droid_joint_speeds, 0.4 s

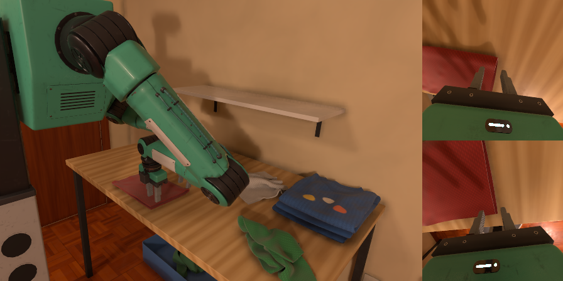R joints 30 33 -85 119 28 -83 85, 314 -65 50, 9 9 -99, 0 -100 -9, 38. L joints 47 5 -83 79 50 -92 73, 467 -61 52, -9 11 -99, 0 -99 -11, 38. Torso joints 779. Base. Camera -223 -848 584, 69 65 -32, 69 -72 4

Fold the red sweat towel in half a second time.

[-0.01, -0.01, -0.01, -0.04, -0.02, 0.03, -0.01, 0.66, -0.02, -0.01, -0.01, -0.03, -0.02, 0.03, -0.01, 0.65, 0.000, 0.000, 0.000, 0.000]
